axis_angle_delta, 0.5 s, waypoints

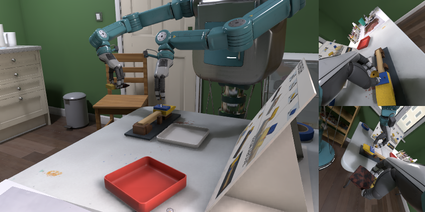R 504 -312 852, 0 0 -100, 17 98 0, 51, tips 15 12 124, 21 78 126, 4 78 125. L 494 -53 843, 0 0 -100, -80 -60 0, 19, tips 16 -30 124, 22 -65 125, 4 -63 124. Base. Camera 1188 586 1098, -70 -65 -30, -68 73 -2

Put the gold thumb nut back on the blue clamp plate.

right position: 0.0 0.0 0.0; rotation: -0.92 0.39 -0.02 0.5; gripper: 3.6; thumb: 0.1 1.9 -0.3; index: 0.0 -1.1 -0.2; middle: 0.0 -0.8 -0.2
left position: -0.1 0.4 -1.0; rotation: 0.00 0.00 1.00 12.5; gripper: 0.4; thumb: 0.3 -1.6 -0.5; index: -0.2 1.3 -0.4; middle: 0.0 0.3 -0.1
